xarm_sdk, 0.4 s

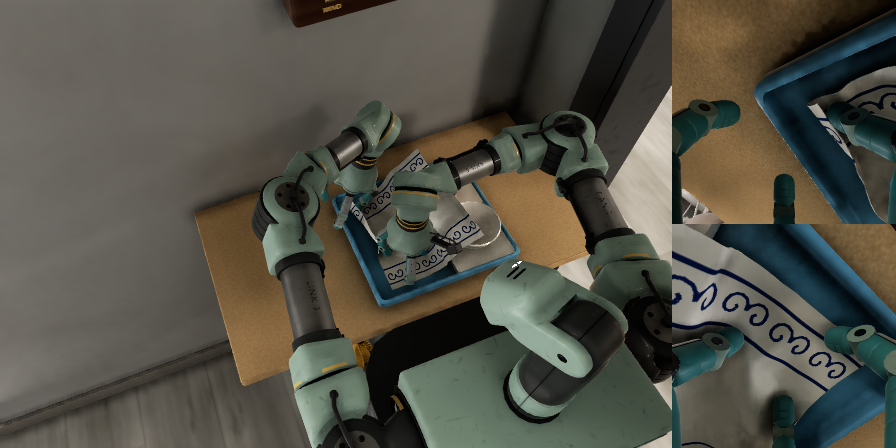R 406 -33 23, 0 1 -100, -18 98 1, 67, tips 0 -42 147, 36 21 147, -36 21 147. L 570 50 37, 0 34 -94, 0 -94 -34, 72, tips 0 44 147, 39 -22 147, -39 -22 146. Base. Camera -74 246 1006, 53 -15 -84, -35 -94 -5
right.set_servo_cartesian([406.0, -32.7, 22.9, 179.6, 0.1, -169.7])
right.set_gripper_position(403)
right.move_thumb(0.0, -41.7, 146.7)
right.move_index(36.3, 20.7, 146.6)
right.move_middle(-36.1, 20.6, 146.7)
left.set_servo_cartesian([569.6, 50.4, 37.4, -160.4, 0.1, 0.1])
left.set_gripper_position(433)
left.move_thumb(0.0, 43.5, 146.6)
left.move_index(38.6, -22.0, 147.0)
left.move_middle(-38.7, -22.2, 146.5)
base.move(0.0, 0.0, 0.0)

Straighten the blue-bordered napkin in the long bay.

right.set_servo_cartesian([405.6, -33.9, 17.6, 179.8, -0.4, -169.9])
right.set_gripper_position(419)
right.move_thumb(0.0, -42.1, 147.3)
right.move_index(36.2, 22.7, 146.5)
right.move_middle(-38.8, 19.9, 147.6)
left.set_servo_cartesian([569.9, 49.9, 35.4, -160.2, 0.1, 0.1])
left.set_gripper_position(458)
left.move_thumb(0.0, 49.5, 146.6)
left.move_index(39.0, -22.1, 147.0)
left.move_middle(-39.1, -22.2, 146.5)
